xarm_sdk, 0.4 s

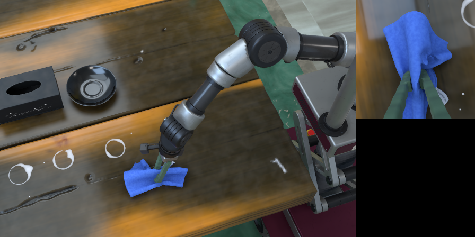R 32 695 782, -1 23 -97, 100 0 -1, 6. Camera -688 908 2354, 49 -19 -85, -32 -95 2
arm.set_servo_cartesian([31.6, 694.8, 782.2, -179.6, -13.2, 89.8])
arm.set_gripper_position(50)

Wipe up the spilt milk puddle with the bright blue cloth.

arm.set_servo_cartesian([46.3, 696.9, 779.0, -179.9, -13.2, 89.8])
arm.set_gripper_position(63)
